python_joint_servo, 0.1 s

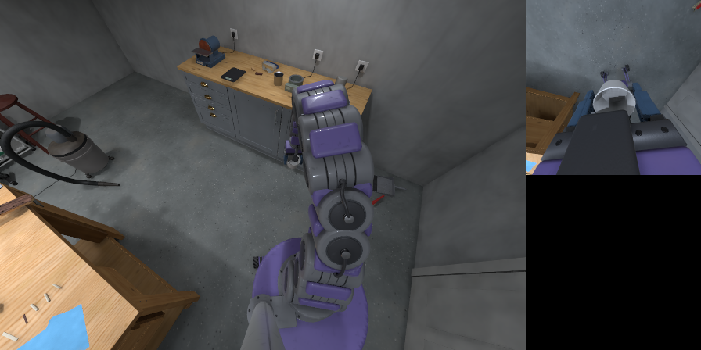R joints 12 14 -9 24 18 15 -10, 546 -52 1155, 0 -1 -100, -8 -100 1, 67. Torso joints 318. Base. Head -4 58. Camera 45 131 1852, 53 -3 -85, -7 -100 0
arm.servo_j([0.217, 0.236, -0.151, 0.414, 0.319, 0.257, -0.167])
arm.gripper.move(0.067)
torso.move(0.318)
base.move(0.000, 0.000, 0.000)
head.move(-0.069, 1.012)

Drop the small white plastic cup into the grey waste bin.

arm.servo_j([0.214, 0.235, -0.153, 0.415, 0.321, 0.256, -0.164])
arm.gripper.move(0.065)
base.move(0.009, -0.011, -0.010)
